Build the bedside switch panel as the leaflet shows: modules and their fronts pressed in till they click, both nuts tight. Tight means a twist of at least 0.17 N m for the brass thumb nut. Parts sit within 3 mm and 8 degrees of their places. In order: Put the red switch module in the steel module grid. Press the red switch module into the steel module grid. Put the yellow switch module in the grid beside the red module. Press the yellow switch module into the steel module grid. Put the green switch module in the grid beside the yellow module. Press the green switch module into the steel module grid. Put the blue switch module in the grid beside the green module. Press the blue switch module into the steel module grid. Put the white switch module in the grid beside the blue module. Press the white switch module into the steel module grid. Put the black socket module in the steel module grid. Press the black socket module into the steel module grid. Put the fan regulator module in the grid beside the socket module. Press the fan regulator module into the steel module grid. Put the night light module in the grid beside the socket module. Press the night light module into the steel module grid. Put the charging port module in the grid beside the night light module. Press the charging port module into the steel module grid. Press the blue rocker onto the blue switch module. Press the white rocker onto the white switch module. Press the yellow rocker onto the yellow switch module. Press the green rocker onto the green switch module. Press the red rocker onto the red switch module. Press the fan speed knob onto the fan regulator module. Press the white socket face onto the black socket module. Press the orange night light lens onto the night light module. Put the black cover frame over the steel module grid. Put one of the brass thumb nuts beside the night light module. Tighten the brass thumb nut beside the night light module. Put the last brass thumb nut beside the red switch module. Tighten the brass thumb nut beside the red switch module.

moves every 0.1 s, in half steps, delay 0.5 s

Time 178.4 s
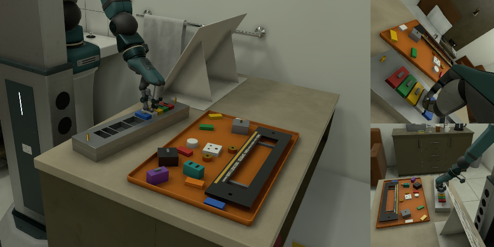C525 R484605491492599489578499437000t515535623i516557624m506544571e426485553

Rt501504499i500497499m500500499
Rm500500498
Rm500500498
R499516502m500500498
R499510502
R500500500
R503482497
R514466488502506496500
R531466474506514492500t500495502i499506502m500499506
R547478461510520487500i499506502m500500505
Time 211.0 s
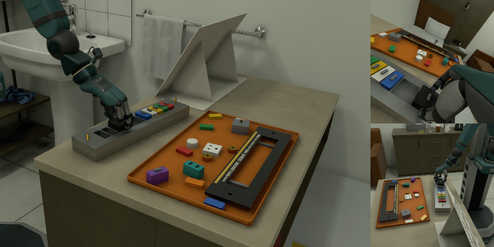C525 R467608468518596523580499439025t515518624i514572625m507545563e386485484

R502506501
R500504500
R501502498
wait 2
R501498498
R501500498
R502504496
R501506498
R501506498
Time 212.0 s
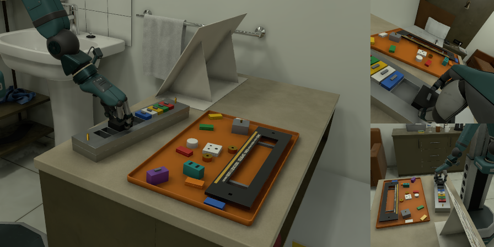C525 R467608468518596523580499439025t515518624i514572625m507545563e386485484

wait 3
R499506497
hold
hold
R499502497
hold
hold
R499500497
hold
R497502497
R497504497
R499506497t499525495
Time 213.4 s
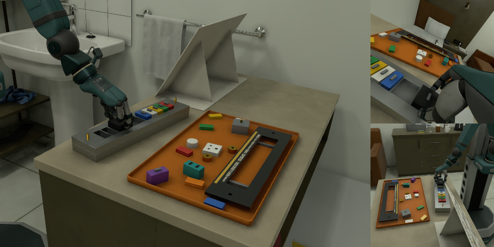C525 R467608468518596522580499439025t515518624i515571625m507545563e386485484

hold
R498504499
R498502499
hold
R496502498
R496500498
R498500499
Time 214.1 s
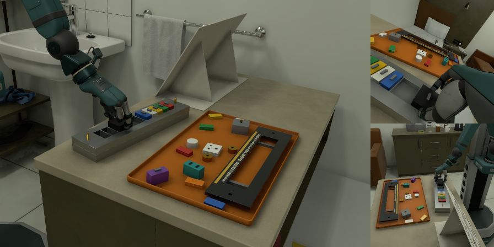C525 R467608468518596522580499439025t516518624i515572625m507545563e387485484

R498504499
hold
R498506499
R497506501
R499504502
R499502502
hold
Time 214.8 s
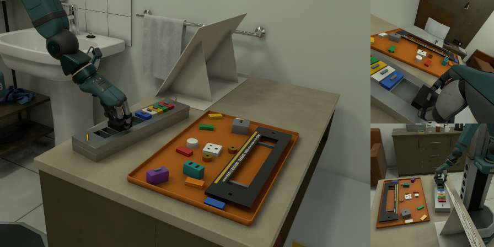C525 R467607468518596522580499439025t515518624i515572625m507545563e386484484

R500500500
hold
R499502502
R499504502
hold
R501506503
hold
R500502500
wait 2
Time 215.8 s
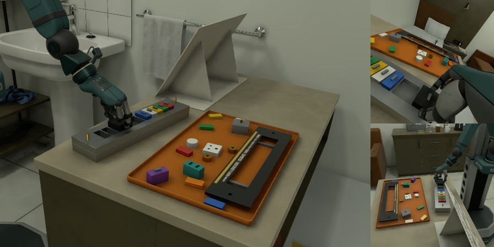C525 R467607468518596523580499439025t514518624i514572625m507545563e386484484

Rt501512498i502488498
Rt499500500i500499500
R502502501t500498500i500502500
Rt500496500i500504500
Rt500494500i500507500m500499503
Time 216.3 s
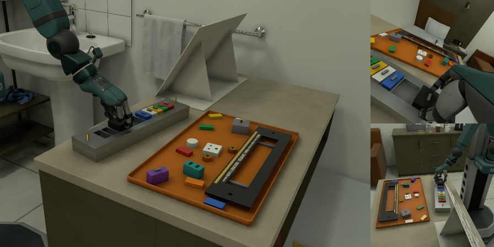C525 R467607468518596523580499439025t514518624i514572625m507545563e386484484

R500502500t501494500m500500506
Rm500499507
Rt502497500i501501500m500500506
R500500500t501498500m499500505
R500496500
R499490502m500500502
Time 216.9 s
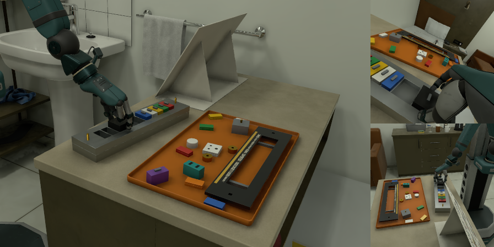C525 R467607468518596523580499440031t514515624i514577625m507544564e386484484

R499482502t500502500
R499478502
R501480503500500500500
R503486503
R501494503
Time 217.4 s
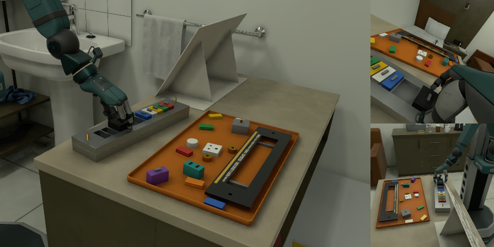C525 R467607468518596523580499440037t515510624i515580625m506544573e386484484

hold
hold
Rt500506500i500494500
Rt500512500i500488500
Rt500511500i500488500
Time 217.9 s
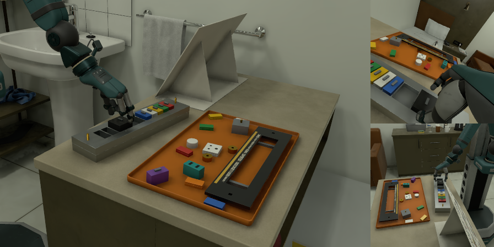C525 R467602469518596523580499440035t516512624i515580625m506544574e382483486

Rt500511500i500488500
Rt500510500
Rt499509500i500495500
Rt499504500i500496500
Rt500500499i500498500
Rt501505498i501493498m500500499
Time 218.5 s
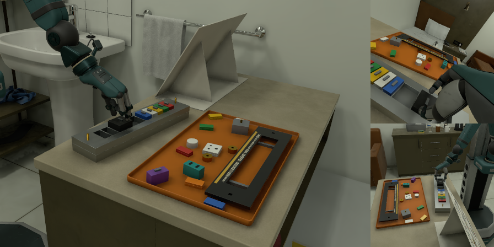C525 R467602469518596523580499440019t516523625i515569625m506544574e382482486

Rt500502500i500499500m500500501
hold
R500502500
Ri500501500
R500504500
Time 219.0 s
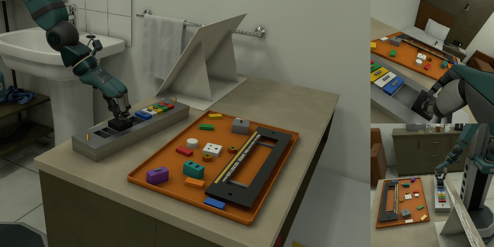C525 R467602469518596523580499440006t515531624i515561625m507544574e382482486

R500504500
R500506500
R500506500
hold
R502506501
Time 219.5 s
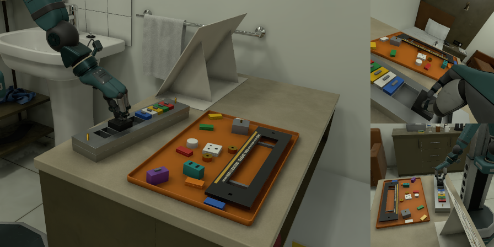C525 R467603469518596523580499440004t515533624i516560625m507544575e382483486

R502508501
R502510501
R500510500
R500510500i499502501
R500512500
R500512500
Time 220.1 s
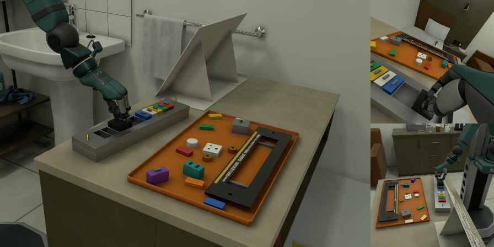C525 R467604469518596523580499440004t515533625i516560625m507544575e383483485

R498508499
R498510499
R500512500
R500514500i500501500
hold
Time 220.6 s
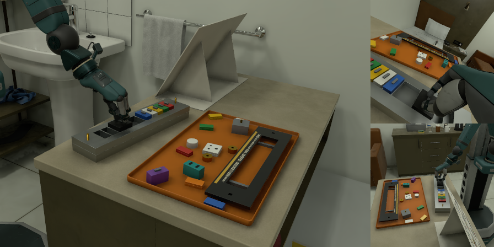C525 R467605469518596523580499440004t515533624i515560626m507544575e384483485

R500516500
R500518500t498499500
R500520500
R500522500
R498524499
hold
Rt497499501i499501500
R502502501
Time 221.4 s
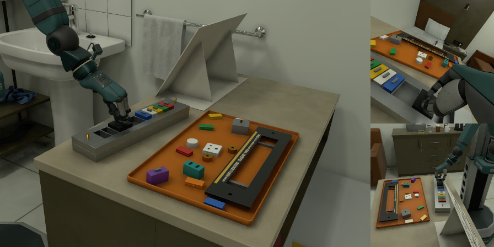C525 R467605469519596523580499440004t516533624i516561626m507544575e385484485

hold
Rt497498500
R498504499
Ri500499500
hold
R498502499t498487500i500510500
R498498499t498472499i500523500
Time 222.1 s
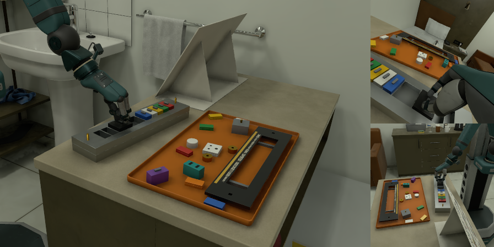C525 R468605469518596523580499440005t515533625i515561626m507544575e384484485

R498492499t498468499i500522500
R498484499t500478499
R502478501t502497500
R504472502t502505501
R514470504500498500500t501506501
R526476505499496502500
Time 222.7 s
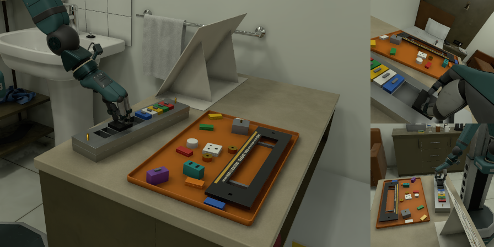C525 R467605469518596523580499440020t514522624i515571626m507544575e384483485

R542484505499494502500t500502500
R550494504497492501500
R557500505497492501500
R563502505497490503500
R567500507497490503500
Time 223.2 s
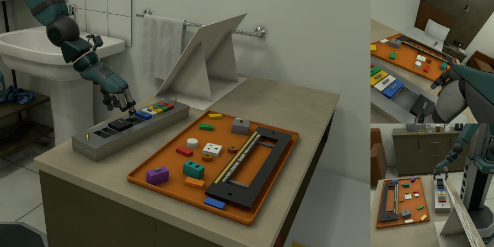C525 R468599469518596523580499440042t515507624i515584626m507544575e380482487

R567500507496490500500
R567500507496490500500
R570504508495488502500
R574504510495488502500
R576502511495488502500
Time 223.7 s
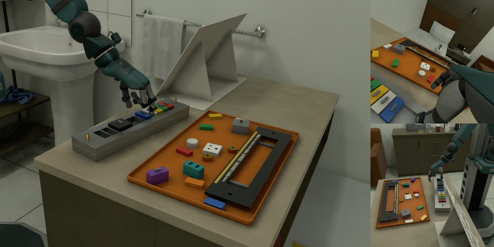C525 R482597470514597522584500446040t515509624i515584626m507544575e388485486

R575500512495488502500
R574502516495488502500
R572502520496488500500
R569498523496490500500
R567498526496490500500
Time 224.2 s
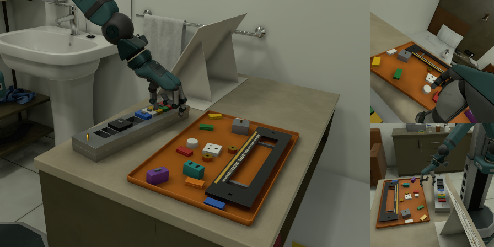C525 R500598472509598519589500455040t515509624i515584626m507544575e400492485

R569500527496490498500
R567504526496490498500
R563504527496490500500
R557504524497492501500
R554506521498492499500
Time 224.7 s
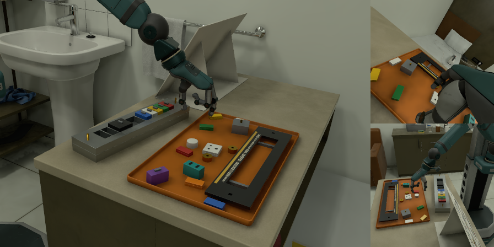C525 R519598476505599515594501465040t515509624i515584626m507544575e412503486

R549508519498494499500
R540512517498494499500
R536514518
R532514516501498498500
R527512514
